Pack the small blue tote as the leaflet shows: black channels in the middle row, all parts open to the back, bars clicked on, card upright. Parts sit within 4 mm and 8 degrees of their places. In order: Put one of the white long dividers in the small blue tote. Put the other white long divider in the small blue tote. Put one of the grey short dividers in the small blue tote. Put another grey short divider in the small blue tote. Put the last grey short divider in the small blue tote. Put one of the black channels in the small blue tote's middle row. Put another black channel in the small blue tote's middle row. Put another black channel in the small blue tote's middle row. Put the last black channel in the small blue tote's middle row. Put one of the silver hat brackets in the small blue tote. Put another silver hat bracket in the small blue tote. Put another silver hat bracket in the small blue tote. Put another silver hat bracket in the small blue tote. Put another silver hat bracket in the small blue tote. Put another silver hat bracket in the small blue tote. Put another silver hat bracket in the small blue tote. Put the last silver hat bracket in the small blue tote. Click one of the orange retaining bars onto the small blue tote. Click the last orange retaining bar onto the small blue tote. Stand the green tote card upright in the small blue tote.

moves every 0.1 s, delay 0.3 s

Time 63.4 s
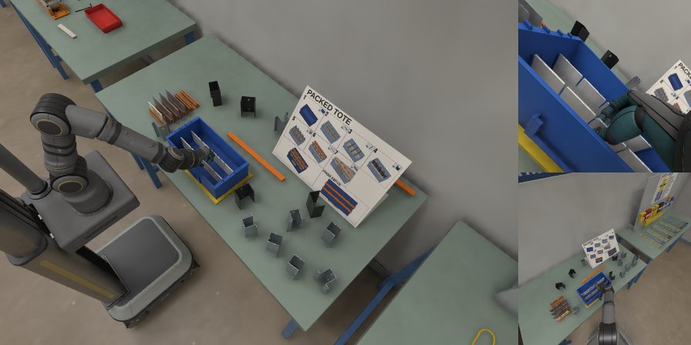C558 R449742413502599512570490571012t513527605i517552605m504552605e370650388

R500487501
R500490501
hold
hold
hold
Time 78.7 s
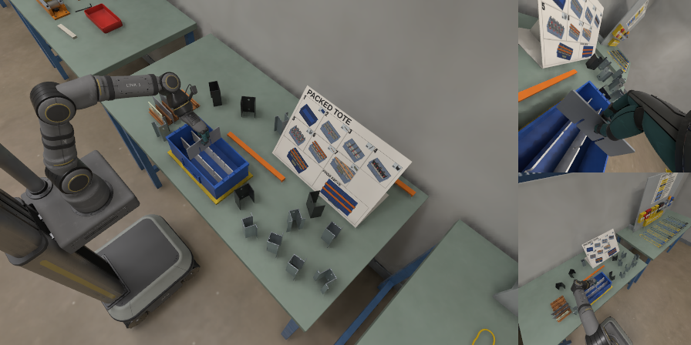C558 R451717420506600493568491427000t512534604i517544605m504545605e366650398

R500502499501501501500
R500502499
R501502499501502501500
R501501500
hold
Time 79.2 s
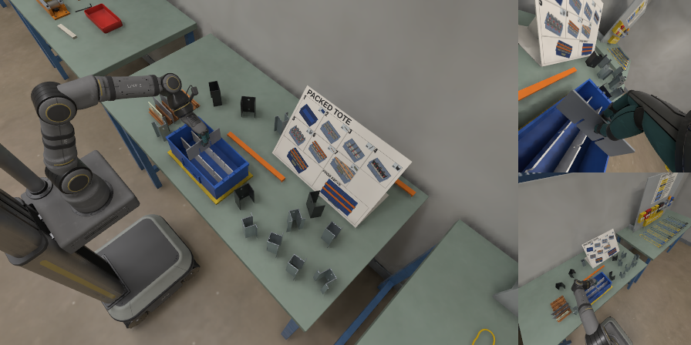C558 R451718420505600494567493426000t512534604i517544605m504545605e366651399

hold
hold
Rt501514494
hold
R501501500
hold
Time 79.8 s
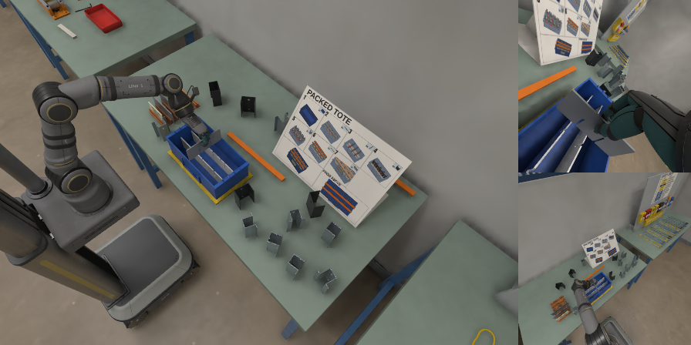C558 R451718420504600495565494425000t512534604i517544605m504545605e367651399

R501503500
R502503500
R502504500
R502504500
R501505500
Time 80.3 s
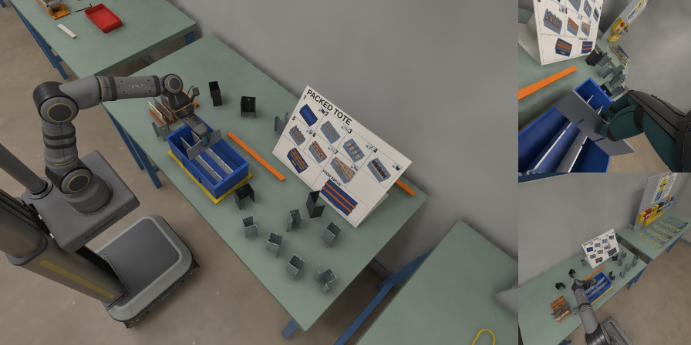C558 R451719420504600495565494425000t512534604i517544605m504545605e367651399

R500506500
R500506500
R501506500
R501507500
R501500500
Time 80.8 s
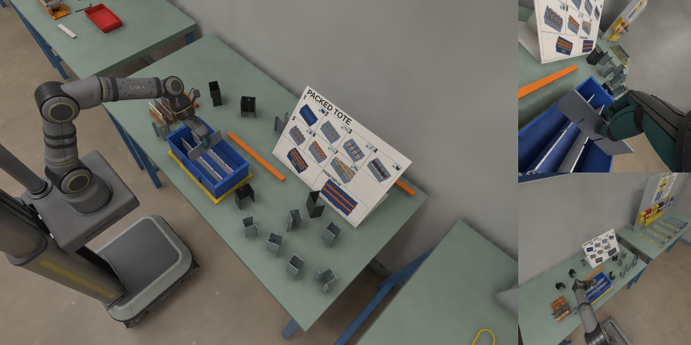C558 R451721420504600495565494425000t511534604i517544605m504545605e367651400

hold
hold
R501499501
hold
hold
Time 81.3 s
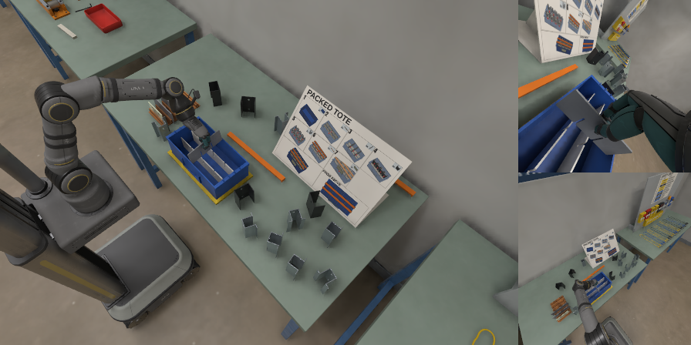C558 R451722419504600495565494425000t511534604i517544605m504545605e367651400

hold
R502501500
R501501500t503515495
hold
R500500500
hold
R500500499
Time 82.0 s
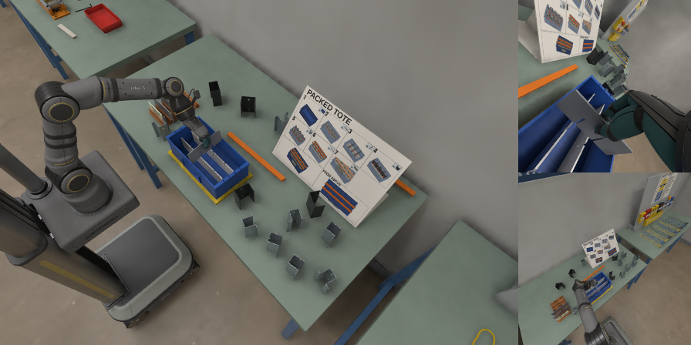C558 R451722419504600495565494425000t511534604i517544605m504545605e368651400

hold
hold
hold
hold
R500500500500501501500
hold
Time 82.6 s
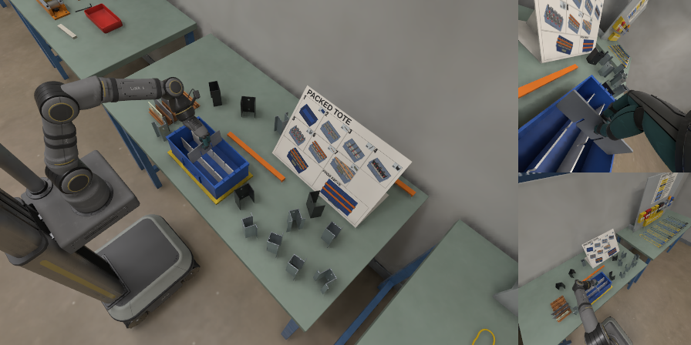C558 R451722419504600495565494425000t512534605i517544605m504545605e367651400

hold
R500500499500501501500
R500500499500501502500
hold
R500501500500501502500
hold
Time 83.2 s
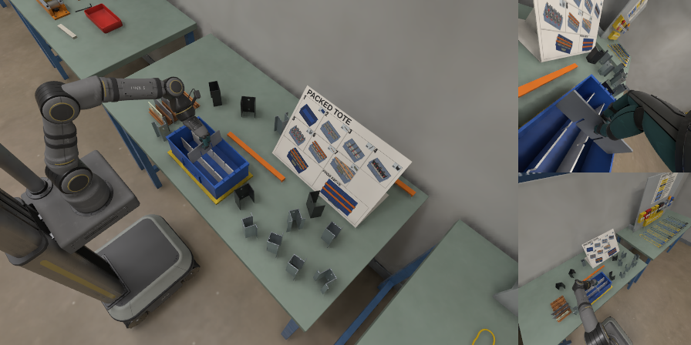C558 R451722419503600495565494424000t512534605i517544605m504545605e368651400

R501502500500501502500
hold
R501501500499501502500
R501501501
R501501501500501502500
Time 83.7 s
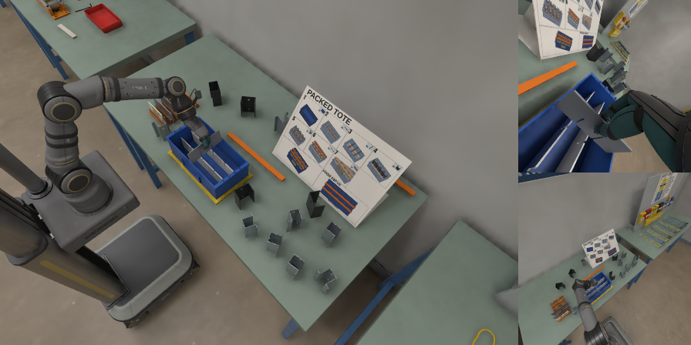C558 R451722419500600495564496423000t512534605i517544605m504545605e369652401

hold
hold
hold
hold
hold
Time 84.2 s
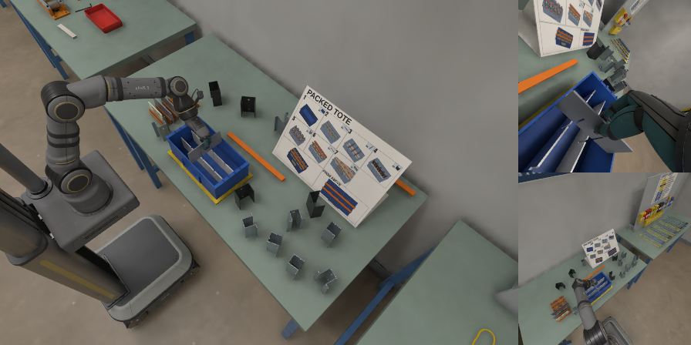C558 R451723420497600495563498422000t512534605i517544605m504545605e370653402

hold
R500500500499501501500
R501500500
hold
R501501500500500501500
R501501500
R501501500500501502500
R501501500
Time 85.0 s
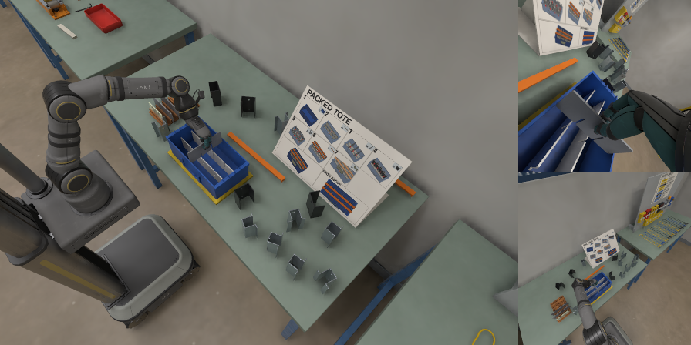C558 R452723420496600494562498422000t512534605i517544605m504545605e370653402

R501501500500501502500
R501502500t503515494i500491496m500494497
R501503499
R500505499
R500505499
